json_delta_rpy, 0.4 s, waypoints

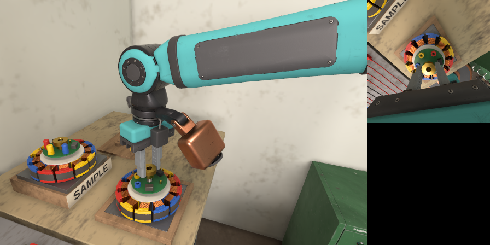R 489 67 107, 0 0 -100, -15 -99 0, 32. Base. Camera 215 364 408, 49 -77 -42, -83 -56 6

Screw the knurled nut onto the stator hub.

{"arm": {"position": {"x": 0.0, "y": 0.0, "z": -4.0}, "rotation": {"roll": 0.4, "pitch": 0.1, "yaw": -0.3}, "grip": 0.00}, "base": {"forward": 0.1, "left": -0.1, "turn_left": 0.0}}
